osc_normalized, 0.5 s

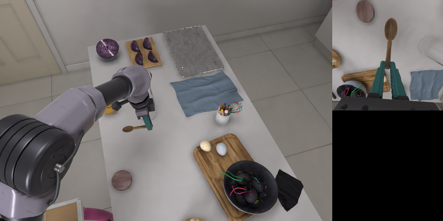R 635 348 219, 13 -8 -99, 19 98 -5, 12. Camera 568 -131 1013, 15 54 -82, 96 -27 0

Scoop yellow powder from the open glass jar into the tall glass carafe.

[-0.393, 0.372, -0.027, -0.029, -0.126, 0.012, 0.83]
